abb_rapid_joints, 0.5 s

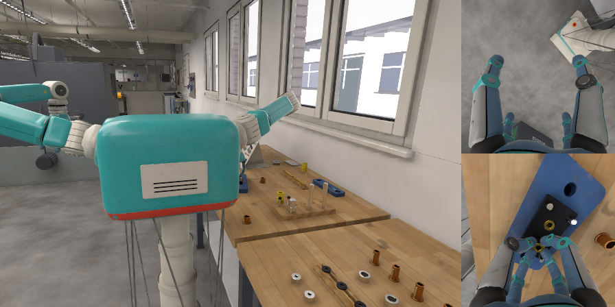R joints 95 79 -115 123 -90 57 -2, 363 -344 64, -1 -2 -100, -51 -86 2, 12, tips 0 -12 123, 14 0 123, 0 13 124, -13 0 123. L joints 67 109 -46 129 -63 94 -48, 290 401 278, 0 0 -100, 0 -100 0, 126, tips 0 73 123, 73 0 123, 0 -73 123, -73 0 123. Torso joints 500. Base. Camera -878 50 529, 93 -27 -26, -27 -96 1
T_ROB_R: MoveAbsJ [95.2,79.4,-115.2,122.8,-90.2,57.4,-1.9], vmax, fine, tool0;
T_ROB_R: g_MoveTo 12.5;
T_ROB_R: Set_thumb [0.0,-12.4,123.0];
T_ROB_R: Set_index [13.9,0.0,122.9];
T_ROB_R: Set_middle [0.0,13.4,123.6];
T_ROB_R: Set_ring [-12.5,0.0,123.2];
T_ROB_L: MoveAbsJ [67.2,109.2,-45.7,129.1,-62.5,94.4,-48.1], vmax, fine, tool0;
T_ROB_L: g_MoveTo 126.1;
T_ROB_L: Set_thumb [0.0,72.7,123.1];
T_ROB_L: Set_index [72.8,0.0,123.1];
T_ROB_L: Set_middle [0.0,-72.8,123.1];
T_ROB_L: Set_ring [-72.8,0.0,123.1];
Set_torso [500.5];
Set_base [0.0,0.0,0.0];

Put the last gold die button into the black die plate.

T_ROB_R: MoveAbsJ [94.0,78.4,-115.4,122.1,-90.9,56.6,-1.6], vmax, fine, tool0;
T_ROB_R: g_MoveTo 0.3;
T_ROB_R: Set_thumb [1.0,-1.4,116.9];
T_ROB_R: Set_index [1.8,3.0,117.9];
T_ROB_R: Set_middle [3.0,-3.5,114.6];
T_ROB_R: Set_ring [1.5,3.0,116.2];
Set_base [0.2,0.0,0.0];
